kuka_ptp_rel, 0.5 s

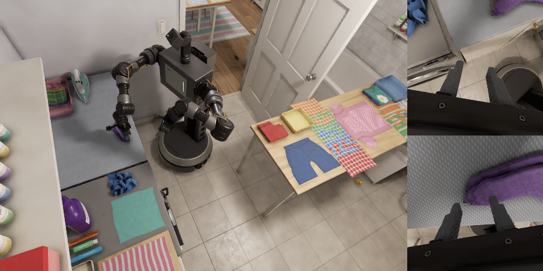R joints 108 -12 -127 65 -63 32 -3, 584 -2 900, -1 -7 -100, -15 -99 7, 45. L joints 117 53 -88 134 -71 8 122, 466 220 1070, 35 -35 -87, -80 -59 -9, 38. Torso joints 678. Base. Camera 924 897 2238, -45 -34 -83, -70 71 9

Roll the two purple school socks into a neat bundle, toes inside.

R: PTP_REL {A1 -5.01, A2 -0.41, A3 1.09, A4 -3.76, A5 -1.63, A6 -3.63, A7 -2.70}
L: PTP_REL {A1 0.07, A2 0.02, A3 0.03, A4 0.06, A5 -0.02, A6 0.05, A7 0.07}
